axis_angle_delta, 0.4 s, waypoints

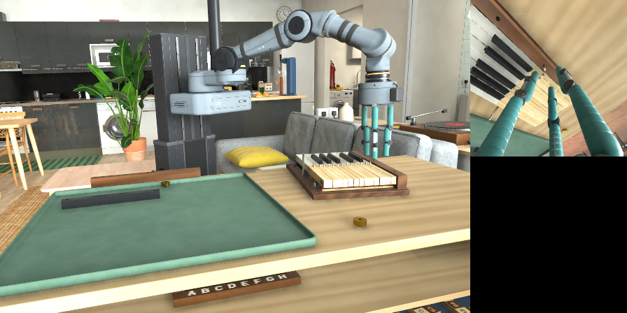R 717 83 87, 3 -2 -100, 66 75 1, 45. Base. Camera 1149 -894 303, -71 68 -21, 70 72 -4

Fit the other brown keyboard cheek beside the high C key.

position: -1.6 -2.6 3.2; rotation: 0.13 0.70 -0.70 0.1
base: 0.0 0.0 0.0
